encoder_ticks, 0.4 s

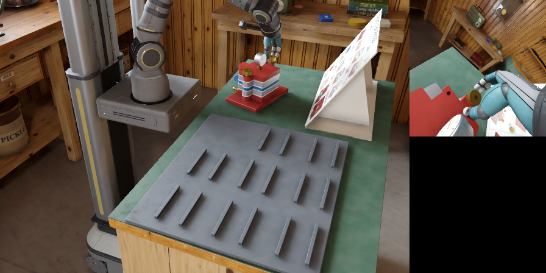R joints -42 12 -35 102 48 65 -93, 437 172 127, 0 0 -100, 16 99 -1, 44, tips 13 11 104, 18 67 105, 3 67 105. Torso joints 489. Base. Camera 728 -1112 657, -32 77 -55, 92 38 -1
1572,2185,1644,3213,2589,2786,986,44,13,11,104,18,67,105,3,67,105,489,0,0,2048

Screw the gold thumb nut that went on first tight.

1480,2008,1691,3383,2270,2417,1659,44,13,10,104,18,67,105,3,68,105,489,0,0,2048
